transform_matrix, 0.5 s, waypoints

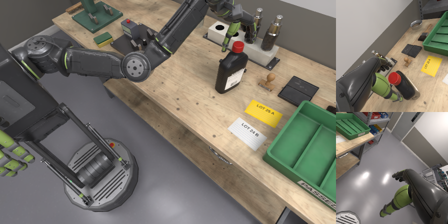R 358 49 515, 0 0 -100, 100 0 0, 96, tips 15 -12 123, 21 106 124, 4 106 125, -13 107 122, -28 104 102. L 469 712 383, 10 -3 -99, -43 -90 -2, 89, tips 15 5 124, 21 -99 125, 4 -98 126, -12 -99 122, -28 -99 105. Camera 701 176 834, -42 33 -85, 72 69 -9
right matrix: 0.002 1.000 -0.002 0.358 1.000 -0.002 -0.001 0.049 -0.001 -0.002 -1.000 0.515; gripper: 0.096; thumb: 0.015 -0.012 0.123; index: 0.021 0.106 0.124; middle: 0.004 0.106 0.125; ring: -0.013 0.107 0.122; little: -0.028 0.104 0.102
left matrix: 0.898 -0.430 0.096 0.469 -0.429 -0.903 -0.028 0.712 0.099 -0.016 -0.995 0.383; gripper: 0.089; thumb: 0.015 0.005 0.124; index: 0.021 -0.099 0.125; middle: 0.004 -0.098 0.126; ring: -0.012 -0.099 0.122; little: -0.028 -0.099 0.105

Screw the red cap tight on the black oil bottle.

right matrix: 0.001 1.000 -0.002 0.358 1.000 -0.001 -0.002 0.049 -0.002 -0.002 -1.000 0.515
left matrix: 0.940 0.206 0.271 0.466 0.189 -0.978 0.086 0.703 0.283 -0.029 -0.959 0.384; thumb: 0.015 0.005 0.125; index: 0.021 -0.099 0.126; ring: -0.012 -0.099 0.121
